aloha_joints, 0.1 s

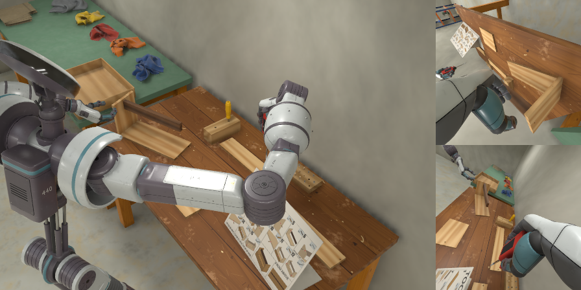R joints 119 81 -100 98 114 -65 -36, 623 -479 433, -1 0 -100, 64 77 -1, 35, tips 20 30 153, 29 86 155, 5 86 154. L joints 72 85 -90 119 21 1 -50, 623 363 235, 97 -2 -24, 12 92 38, 45, tips 21 -25 153, 30 -90 154, 6 -91 155. Torso joints 540. Base. Camera -608 -969 1500, 65 38 -66, 49 -87 -1
[1.254, 1.477, -1.565, 2.075, 0.375, 0.011, -0.881, 0.38, 0.021, -0.025, 0.153, 0.030, -0.090, 0.154, 0.006, -0.091, 0.155, 2.069, 1.411, -1.738, 1.717, 1.991, -1.130, -0.634, 0.30, 0.020, 0.030, 0.153, 0.029, 0.086, 0.155, 0.005, 0.086, 0.154, 0.540, 0.000, 0.000, 0.000]

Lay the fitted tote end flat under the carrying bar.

[1.031, 1.468, -1.349, 2.060, 0.415, 0.026, -0.919, 0.38, 0.021, -0.025, 0.153, 0.030, -0.090, 0.154, 0.006, -0.091, 0.154, 2.070, 1.411, -1.738, 1.717, 1.990, -1.131, -0.632, 0.17, 0.027, 0.077, 0.134, 0.029, 0.054, 0.143, 0.007, 0.069, 0.148, 0.540, 0.000, 0.000, 0.000]
